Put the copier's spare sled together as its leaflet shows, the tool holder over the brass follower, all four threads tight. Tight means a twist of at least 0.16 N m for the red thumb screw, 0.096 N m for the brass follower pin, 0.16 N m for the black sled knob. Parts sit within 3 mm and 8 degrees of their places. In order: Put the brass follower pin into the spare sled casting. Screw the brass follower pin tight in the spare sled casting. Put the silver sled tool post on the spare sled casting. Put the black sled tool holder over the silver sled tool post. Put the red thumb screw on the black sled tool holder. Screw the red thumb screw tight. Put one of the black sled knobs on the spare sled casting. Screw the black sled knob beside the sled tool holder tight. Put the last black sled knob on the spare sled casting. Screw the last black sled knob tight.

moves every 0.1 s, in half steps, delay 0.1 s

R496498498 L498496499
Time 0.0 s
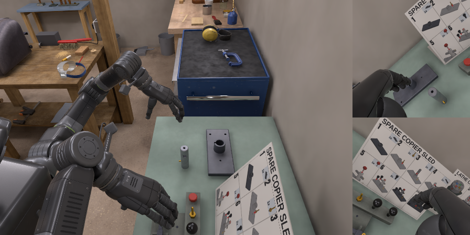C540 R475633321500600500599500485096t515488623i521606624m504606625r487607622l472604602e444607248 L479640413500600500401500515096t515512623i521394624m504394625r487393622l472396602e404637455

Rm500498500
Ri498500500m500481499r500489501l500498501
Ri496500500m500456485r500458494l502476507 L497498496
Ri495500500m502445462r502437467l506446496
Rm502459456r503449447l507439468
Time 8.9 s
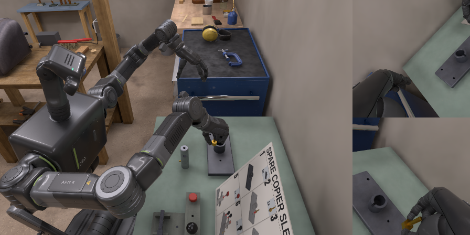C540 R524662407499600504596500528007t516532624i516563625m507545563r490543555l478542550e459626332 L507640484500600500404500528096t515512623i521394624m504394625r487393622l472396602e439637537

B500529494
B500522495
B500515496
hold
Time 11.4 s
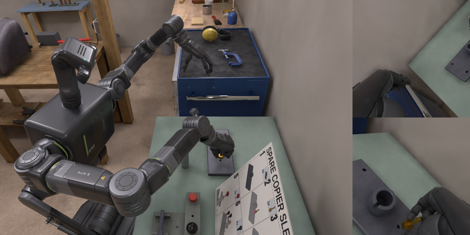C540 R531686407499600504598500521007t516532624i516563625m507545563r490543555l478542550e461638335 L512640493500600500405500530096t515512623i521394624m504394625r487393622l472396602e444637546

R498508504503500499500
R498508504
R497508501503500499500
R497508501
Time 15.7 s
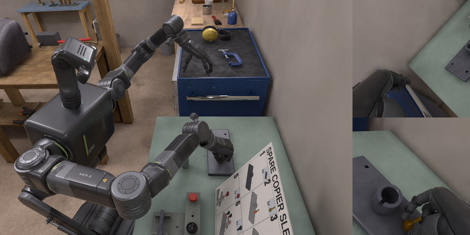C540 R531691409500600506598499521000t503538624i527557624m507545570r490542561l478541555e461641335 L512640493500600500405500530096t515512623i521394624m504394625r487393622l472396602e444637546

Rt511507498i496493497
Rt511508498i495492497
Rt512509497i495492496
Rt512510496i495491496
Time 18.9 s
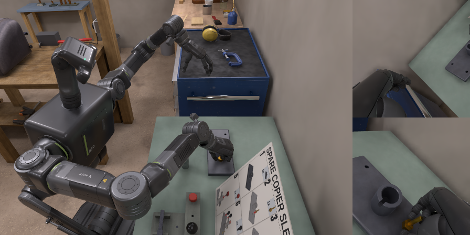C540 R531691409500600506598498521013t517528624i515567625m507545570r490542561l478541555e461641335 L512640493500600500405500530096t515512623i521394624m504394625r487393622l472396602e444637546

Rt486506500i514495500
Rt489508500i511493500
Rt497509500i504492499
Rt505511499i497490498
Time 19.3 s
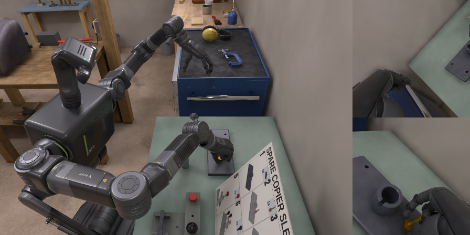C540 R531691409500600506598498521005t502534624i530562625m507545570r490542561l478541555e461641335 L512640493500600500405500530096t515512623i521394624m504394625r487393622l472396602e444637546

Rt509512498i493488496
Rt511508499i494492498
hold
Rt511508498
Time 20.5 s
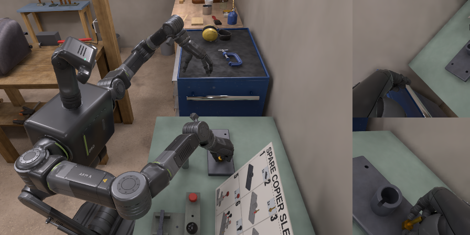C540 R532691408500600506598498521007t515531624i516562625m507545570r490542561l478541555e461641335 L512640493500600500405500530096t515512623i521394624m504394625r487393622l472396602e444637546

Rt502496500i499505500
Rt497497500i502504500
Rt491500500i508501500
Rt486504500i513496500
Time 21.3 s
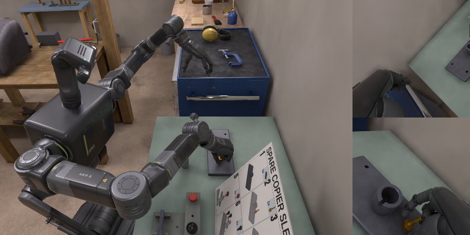C540 R531691409500600506598499521003t502535624i530560625m507545570r490542561l478541555e461641335 L512640493500600500405500530096t515512623i521394624m504394625r487393622l472396602e444637546

Rt510512498i494488496
Rt510508499i495492498
Rt511507498i495493497
Rt512507498i495493497
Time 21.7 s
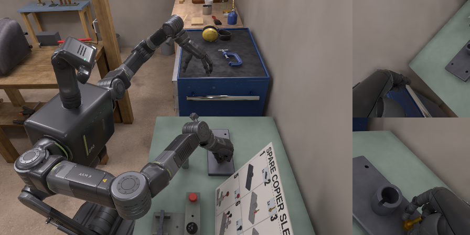C540 R531691408500600506598498521000t504537624i526558625m507545570r490542561l478541555e461641335 L512640493500600500405500530096t515512623i521394624m504394625r487393622l472396602e444637546

Rt512509497i495492496
Rt512510496i495491496
Rt512511496i495491496
Rt511512496i495490496
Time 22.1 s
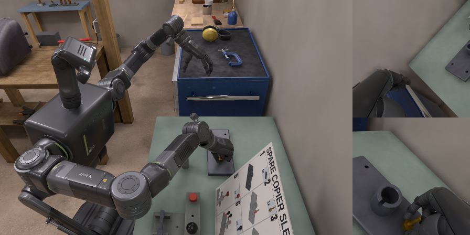C540 R532691408500600506598498521005t509533624i522561625m507545570r490542561l478541555e461641335 L512640493500600500405500530096t515512623i521394624m504394625r487393622l472396602e444637546

Rt510513496
R496498500
Rt503499499i499503500
Rt502496499i499505500
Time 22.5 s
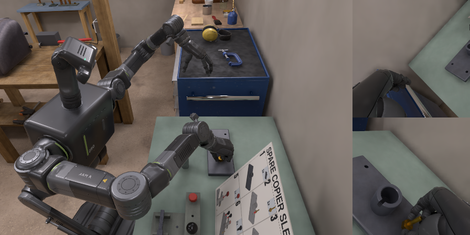C540 R532691408500600506598498521007t516532625i516563625m507545570r490542561l478541555e461641335 L512640493500600500405500530096t515512623i521394624m504394625r487393622l472396602e444637546

Rt499496499i500505500
R498498499t493498500i505502500
Rt487502500i511498500
Rt486506500i514494500
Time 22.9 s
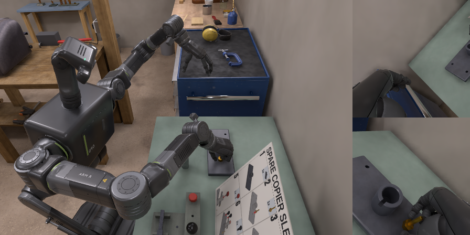C540 R531691409500600506598498521013t513528624i518567625m507545570r490542561l478541555e461641335 L512640493500600500405500530096t515512623i521394624m504394625r487393622l472396602e444637546

Rt490508500i509493500
Rt499509500i502492499
Rt506511499i495489497
Rt510512498i494488496
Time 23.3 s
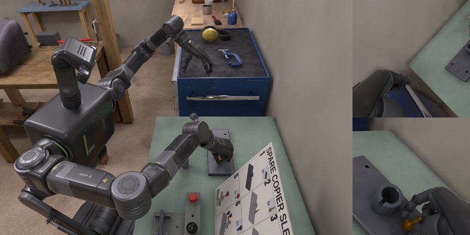C540 R531692409500600506598499521000t502537624i529559624m507545570r490542561l478541555e461641335 L512640493500600500405500530096t515512623i521394624m504394625r487393622l472396602e444637546

Rt511508499i495492498
hold
Rt511507498i495493497
Rt511508497i495492496
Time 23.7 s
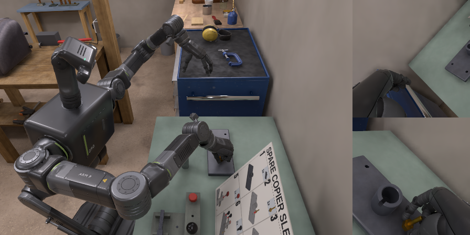C540 R531691408500600506598498521001t505536624i526558625m507545570r490542561l478541555e461641335 L512640493500600500405500530096t515512623i521394624m504394625r487393622l472396602e444637546

Rt512509497i495491496
Rt512511496i495491496
Rt511512496i495490496
Rt511513495i496489496
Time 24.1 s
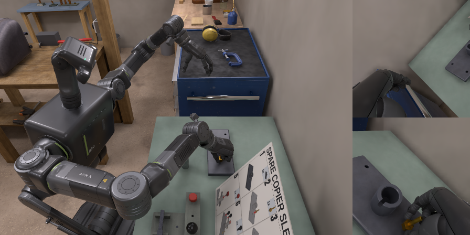C540 R532692408500600506598498521006t510533624i520561625m507545570r490542561l478541555e461641335 L512640493500600500405500530096t515512623i521394624m504394625r487393622l472396602e444637546

hold
Rt504500499i498502500
Rt502497500i499505500
Rt501496500i499505500
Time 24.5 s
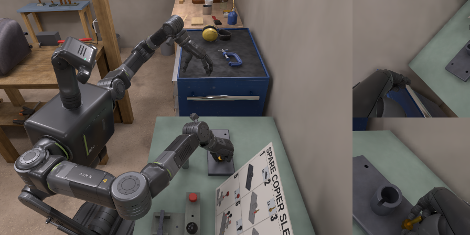C540 R531692408500600506598498521009t516531624i515564625m507545570r490542561l478541555e461641335 L512640493500600500405500530096t515512623i521394624m504394625r487393622l472396602e444637546

Rt496497500i503503500
Rt490500500i509500500
Rt485505500i513495500
Rt487507500i512493500
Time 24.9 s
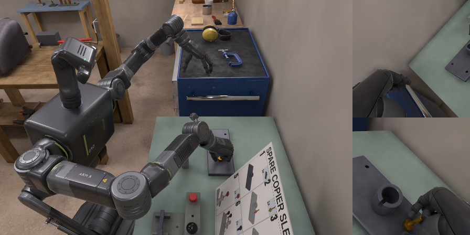C540 R531691409500600506598498521013t510528624i521567625m507545570r490542561l478541555e461641335 L512640493500600500405500530096t515512623i521394624m504394625r487393622l472396602e444637546

Rt495509500i505492500
Rt504511499i498490498
Rt510513498i494488497
Rt512508499
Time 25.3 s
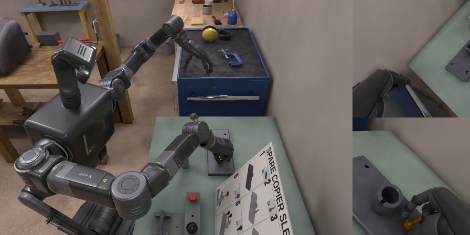C540 R531692408500600506598499521000t503537624i528557624m507545570r490542561l478541555e461641335 L512640493500600500405500530096t515512623i521394624m504394625r487393622l472396602e444637546

hold
Ri495493497
Rt511508497i494492496
Rt512509497i494492496
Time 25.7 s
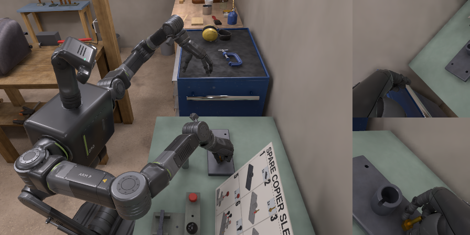C540 R531691408500600506598498521001t505536625i526558625m507545570r490542561l478541555e461641335 L512640493500600500405500530096t515512623i521394624m504394625r487393622l472396602e444637546

Rt512510496i494491496
Rt512511496i495490496
Rt511513495i496489496
Ri498489496
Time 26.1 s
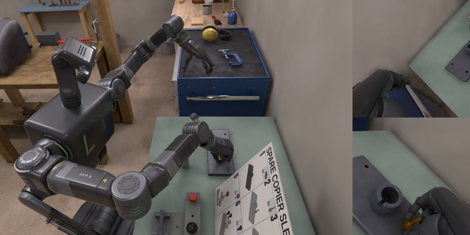C540 R532692408500600506598498521006t512532625i519562625m507545570r490542561l478541555e461641335 L512640493500600500405500530096t515512623i521394624m504394625r487393622l472396602e444637546

Rt504501499i497501500
Rt502498500i498504500
Rt502496500i499505500
Rt499497500i502504500
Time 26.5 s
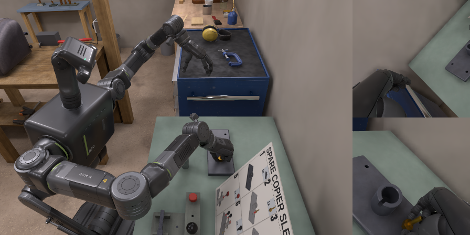C540 R531691409500600506598498521010t516530624i515565625m507545570r490542561l478541555e461641335 L512640493500600500405500530096t515512623i521394624m504394625r487393622l472396602e444637546

Rt493499500i507501500
Rt487503500i512497500
Rt486506500i513494500
Rt491508499i508493499
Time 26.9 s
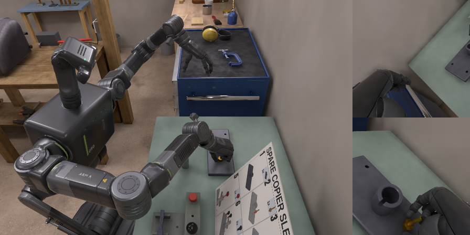C540 R531691409500600506598498521011t507530624i525566625m507545570r490542561l478541555e461641335 L512640493500600500405500530096t515512623i521394624m504394625r487393622l472396602e444637546

Rt500510499i500491498
Rt508512498i495488497
Rt510512498i493488497
Rt511507499i495492498
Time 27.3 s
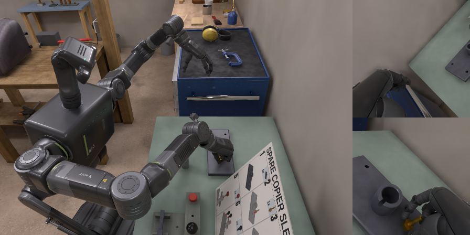C540 R531692408500600506598499521000t503538624i528557624m507545570r490542561l478541555e461641335 L512640493500600500405500530096t515512623i521394624m504394625r487393622l472396602e444637546

hold
Rt511508498i495492497
Rt511509497i495492496
Rt512510497i495492496
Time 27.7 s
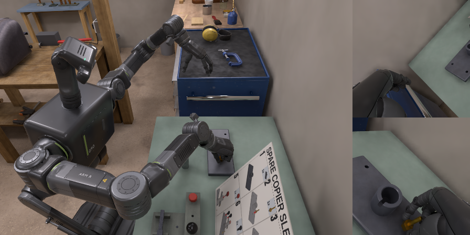C540 R531691409500600506598498521002t506535624i524559625m507545570r490542561l478541555e461641335 L512640493500600500405500530096t515512623i521394624m504394625r487393622l472396602e444637546

Rt512511496i495491496
Rt511512496i495490496
Rt510513495
Rt509514495
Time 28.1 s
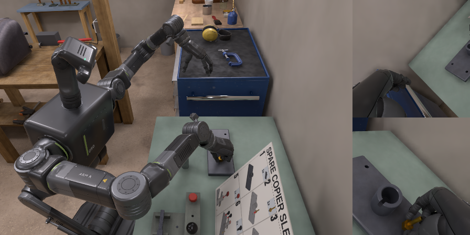C540 R531691408500600506598498521007t512532624i517562625m507545570r490542561l478541555e461641335 L512640493500600500405500530096t515512623i521394624m504394625r487393622l472396602e444637546

Rt504499499i499502500
Rt502496499i499505500
Rt500496500i499505500
Rt495498500i504503500
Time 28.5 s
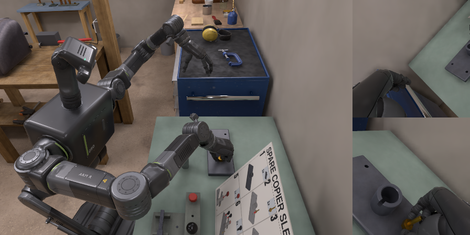C540 R531692408500600506598498521011t517530624i516566625m507545570r490542561l478541555e461641335 L512640493500600500405500530096t515512623i521394624m504394625r487393622l472396602e444637546

Rt489501500i510499500
Rt486506500i514495500
Rt489508500i511493500
Rt496509500i503492499
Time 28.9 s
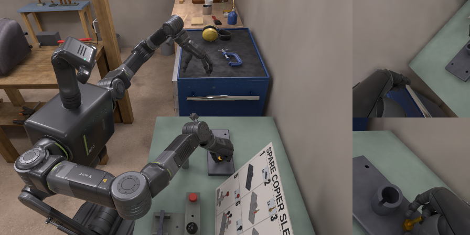C540 R531692409500600506598499521009t504531624i528564625m507545570r490542561l478541555e461641335 L512640493500600500405500530096t515512623i521394624m504394625r487393622l472396602e444637546

Rt505511499i497489498
Rt509512498i493487496
Rt511508499i495492498
hold
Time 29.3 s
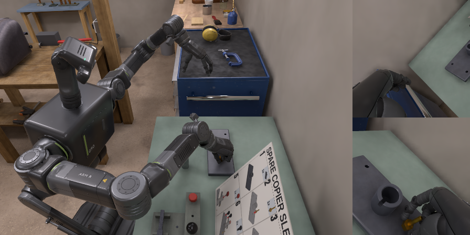C540 R531691408500600506598499521000t503538624i527557624m507545570r490542561l478541555e461641335 L512640493500600500405500530096t515512623i521394624m504394625r487393622l472396602e444637546

R498498499t511507498i495493497
Rt511508497
Rt512509497i494492496
Rt512510496i495491496
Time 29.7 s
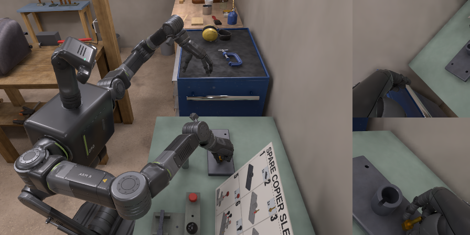C540 R531691408500600506598498521003t507534624i524559625m507545570r490542561l478541555e461641335 L512640493500600500405500530096t515512623i521394624m504394625r487393622l472396602e444637546

Ri495490496
Rt510513496i496489496
Rt509514496
Rt504500500i497502500
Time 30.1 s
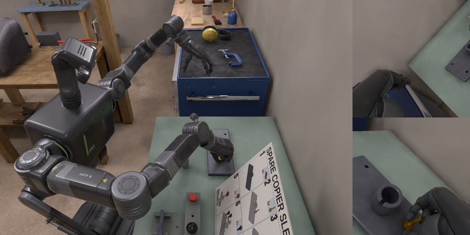C540 R532692409500600506598498521007t513532624i517562625m507545570r490542561l478541555e461641335 L512640493500600500405500530096t515512623i521394624m504394625r487393622l472396602e444637546

Rt503497499i499504500
Rt502496499i499505500
Rt498497500i502503500
Rt491500500i508501500
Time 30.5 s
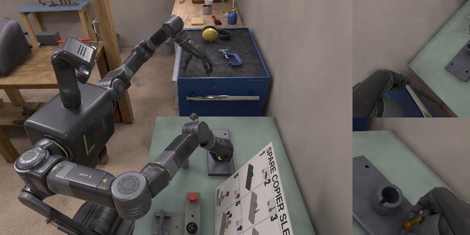C540 R531692409500600506598498521012t517529624i515567625m507545570r490542561l478541555e461641335 L512640493500600500405500530096t515512623i521394624m504394625r487393622l472396602e444637546

Rt486504500i513496500
Rt487507500i513494500
Rt493508500i506493500
Rt502510499i499491498
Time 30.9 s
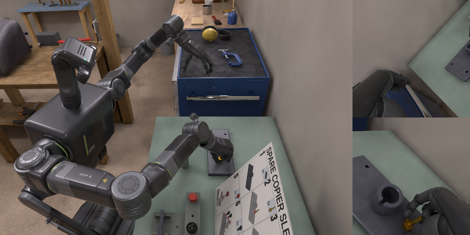C540 R531692409500600506598499521006t502532624i529563625m507545570r490542561l478541555e461641335 L512640493500600500405500530096t515512623i521394624m504394625r487393622l472396602e444637546

Rt508512499i494488497
Rt510512498i494488496
Rt511507499i496492498
Ri496493497
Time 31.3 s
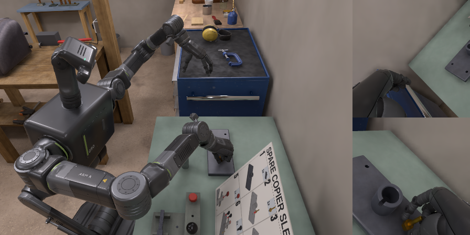C540 R531692409500600506598499521000t503538624i527557624m507545570r490542561l478541555e461641335 L512640493500600500405500530096t515512623i521394624m504394625r487393622l472396602e444637546

Rt512507498i495493497
Rt512509497i494492496
Rt512510496i494491496
Rt512511496i495490496
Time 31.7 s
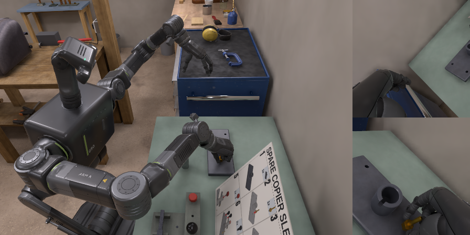C540 R531692409500600506598498521004t507534624i523560625m507545570r490542561l478541555e461641335 L512640493500600500405500530096t515512623i521394624m504394625r487393622l472396602e444637546

Ri496489496
Rt510513495i497489496
hold
Rt503499499i498503500
